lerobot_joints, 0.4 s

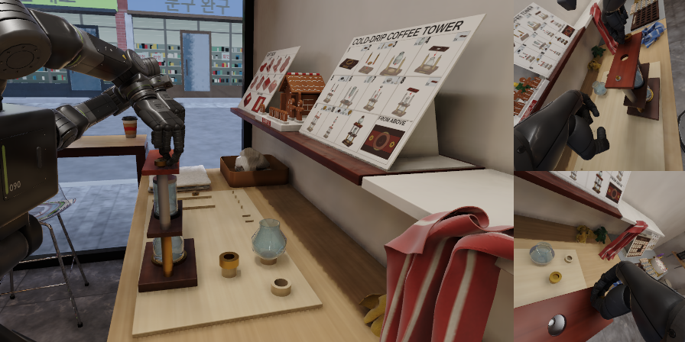R joints 138 11 -104 102 97 -94 114, 440 -13 1090, 0 0 -100, 86 -51 0, 0, tips 19 37 122, 22 48 123, 6 53 125, -10 40 60, -21 40 55. L joints 145 77 -106 126 108 -74 18, 364 254 1093, 0 0 -100, -82 57 0, 11, tips 17 -28 107, 17 -65 108, 7 -43 74, -10 -40 66, -22 -39 59. Torso joints 236. Base. Camera 642 -770 1281, 0 96 -27, 100 1 2
{"right_j1.pos": 138.0, "right_j2.pos": 11.5, "right_j3.pos": -104.1, "right_j4.pos": 102.0, "right_j5.pos": 96.6, "right_j6.pos": -94.1, "right_j7.pos": 114.2, "right_grip.pos": 0, "right_thumb_x.pos": 19.2, "right_thumb_y.pos": 37.5, "right_thumb_z.pos": 121.7, "right_index_x.pos": 22.4, "right_index_y.pos": 47.6, "right_index_z.pos": 123.2, "right_middle_x.pos": 5.7, "right_middle_y.pos": 53.3, "right_middle_z.pos": 124.6, "right_ring_x.pos": -9.6, "right_ring_y.pos": 39.8, "right_ring_z.pos": 60.5, "right_little_x.pos": -21.0, "right_little_y.pos": 39.6, "right_little_z.pos": 54.9, "left_j1.pos": 145.4, "left_j2.pos": 76.9, "left_j3.pos": -106.1, "left_j4.pos": 126.4, "left_j5.pos": 108.0, "left_j6.pos": -74.1, "left_j7.pos": 17.6, "left_grip.pos": 12, "left_thumb_x.pos": 17.1, "left_thumb_y.pos": -28.1, "left_thumb_z.pos": 106.5, "left_index_x.pos": 17.4, "left_index_y.pos": -65.3, "left_index_z.pos": 108.0, "left_middle_x.pos": 6.5, "left_middle_y.pos": -43.1, "left_middle_z.pos": 73.9, "left_ring_x.pos": -9.6, "left_ring_y.pos": -40.2, "left_ring_z.pos": 65.7, "left_little_x.pos": -21.6, "left_little_y.pos": -39.1, "left_little_z.pos": 59.2, "t1.pos": 236.4, "forward.pos": 0.0, "left.pos": 0.0, "turn_left.pos": 0.0}

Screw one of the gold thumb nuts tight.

{"right_j1.pos": 137.7, "right_j2.pos": 3.2, "right_j3.pos": -106.9, "right_j4.pos": 90.9, "right_j5.pos": 106.5, "right_j6.pos": -105.2, "right_j7.pos": 133.8, "right_grip.pos": 0, "right_thumb_x.pos": 16.9, "right_thumb_y.pos": 52.0, "right_thumb_z.pos": 116.6, "right_index_x.pos": 19.9, "right_index_y.pos": 38.4, "right_index_z.pos": 120.4, "right_middle_x.pos": 4.7, "right_middle_y.pos": 39.6, "right_middle_z.pos": 119.4, "right_ring_x.pos": -9.6, "right_ring_y.pos": 40.8, "right_ring_z.pos": 57.4, "right_little_x.pos": -21.1, "right_little_y.pos": 40.7, "right_little_z.pos": 52.2, "left_j1.pos": 145.5, "left_j2.pos": 77.2, "left_j3.pos": -106.1, "left_j4.pos": 126.6, "left_j5.pos": 108.0, "left_j6.pos": -74.2, "left_j7.pos": 17.5, "left_grip.pos": 12, "left_thumb_x.pos": 17.0, "left_thumb_y.pos": -28.2, "left_thumb_z.pos": 106.5, "left_index_x.pos": 17.1, "left_index_y.pos": -65.0, "left_index_z.pos": 108.0, "left_middle_x.pos": 6.5, "left_middle_y.pos": -43.3, "left_middle_z.pos": 73.6, "left_ring_x.pos": -9.7, "left_ring_y.pos": -40.1, "left_ring_z.pos": 65.7, "left_little_x.pos": -21.4, "left_little_y.pos": -39.1, "left_little_z.pos": 59.3, "t1.pos": 236.3, "forward.pos": 0.0, "left.pos": 0.0, "turn_left.pos": 0.0}
